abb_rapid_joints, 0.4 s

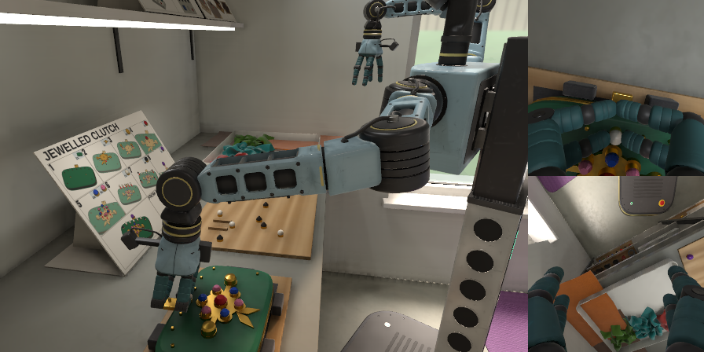R joints -1 140 24 114 -36 85 123, 365 -247 327, 0 0 -100, 0 100 0, 112, tips 19 -66 131, 19 66 131, -19 66 131, -19 -66 131. L joints 96 112 -104 80 -92 72 -83, 261 702 51, 11 9 -99, 62 -79 0, 0, tips 19 6 108, 19 -7 107, -19 -13 109, -19 13 109. Torso joints 626. Base. Camera -167 1001 476, 58 -73 -36, -78 -62 0
T_ROB_R: MoveAbsJ [-1.0,140.4,24.0,113.9,-36.1,84.9,123.1], vmax, fine, tool0;
T_ROB_R: g_MoveTo 111.7;
T_ROB_R: Set_thumb [18.6,-65.8,131.2];
T_ROB_R: Set_index [18.6,65.7,131.2];
T_ROB_R: Set_middle [-18.6,65.7,131.2];
T_ROB_R: Set_ring [-18.6,-65.7,131.2];
T_ROB_L: MoveAbsJ [95.6,112.0,-104.3,80.3,-91.8,72.5,-82.9], vmax, fine, tool0;
T_ROB_L: g_MoveTo 0.0;
T_ROB_L: Set_thumb [18.6,6.3,107.5];
T_ROB_L: Set_index [18.6,-6.6,107.1];
T_ROB_L: Set_middle [-18.6,-13.0,109.0];
T_ROB_L: Set_ring [-18.6,12.8,109.0];
Set_torso [625.6];
Set_base [0.0,0.0,0.0];

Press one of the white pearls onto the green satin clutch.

T_ROB_R: MoveAbsJ [-0.9,140.4,24.0,113.9,-36.2,84.9,123.1], vmax, fine, tool0;
T_ROB_L: MoveAbsJ [95.5,112.2,-103.6,80.6,-91.9,73.1,-82.8], vmax, fine, tool0;
T_ROB_L: Set_thumb [18.6,5.3,107.5];
T_ROB_L: Set_index [18.6,-5.1,106.0];
T_ROB_L: Set_middle [-18.6,-9.0,106.0];
T_ROB_L: Set_ring [-18.6,8.3,106.0];
Set_base [-0.1,0.1,0.0];
